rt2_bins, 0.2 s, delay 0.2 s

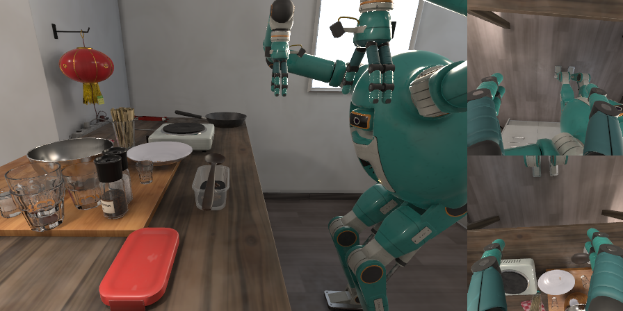R 438 -24 260, 0 0 -100, 0 100 0, 126, tips 0 -75 146, 12 74 147, -12 74 147. L 318 317 290, 0 0 -100, 1 -100 0, 126, tips 0 75 145, 12 -74 147, -12 -74 147. Camera 593 880 345, -1 -94 -34, -100 1 1

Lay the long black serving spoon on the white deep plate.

0 128 128 128 128 128 128 0 128 128 128 128 128 128 128 128 128 160 132 115 126 128 172 0 128 128 128 128 128 128 128 128 128
